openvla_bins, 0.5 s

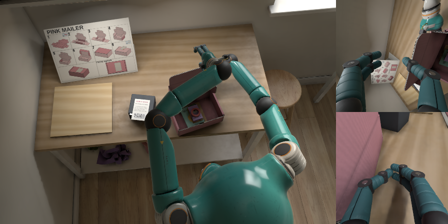R 138 -117 1670, -72 57 39, -42 -81 41, 0, tips 0 -6 145, 12 5 147, -12 6 147. L 137 -233 1372, -25 -35 90, 24 88 41, 46, tips 0 32 145, 12 -31 147, -12 -31 146. Base. Camera 2286, -3 -44 -90

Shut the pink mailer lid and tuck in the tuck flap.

128 128 128 128 128 128 0 128 151 113 128 109 117 128 109 117 121 118 153 128 128 128 93 128 128 128 128 128 128 128 128 128 128 128 128
